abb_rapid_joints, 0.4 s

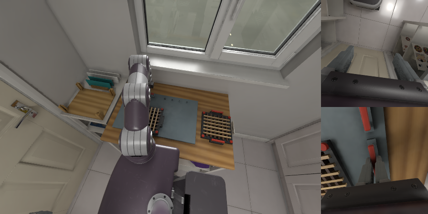R joints 79 65 12 67 0 36 104, 158 -676 63, 0 0 -100, -4 -100 0, 11. L joints -5 8 42 102 0 28 5, 383 156 204, 0 0 -100, 0 100 0, 94. Torso joints 793. Base. Head -80 58. Camera -47 -72 854, 9 -52 -85, -98 -18 0
T_ROB_R: MoveAbsJ [78.6,65.0,11.9,66.9,-0.1,36.1,103.7], vmax, fine, tool0;
T_ROB_R: g_MoveTo 11.0;
T_ROB_L: MoveAbsJ [-5.3,8.0,41.6,102.2,0.1,28.3,5.3], vmax, fine, tool0;
T_ROB_L: g_MoveTo 94.0;
Set_torso [793.0];
Set_base [0.0,0.0,0.0];
Set_head [-79.9,57.9];

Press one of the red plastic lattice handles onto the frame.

T_ROB_R: MoveAbsJ [79.7,56.4,14.6,75.4,-0.1,33.3,94.6], vmax, fine, tool0;
T_ROB_R: g_MoveTo 0.3;
T_ROB_L: MoveAbsJ [-5.3,7.9,41.7,102.2,0.1,28.2,5.2], vmax, fine, tool0;
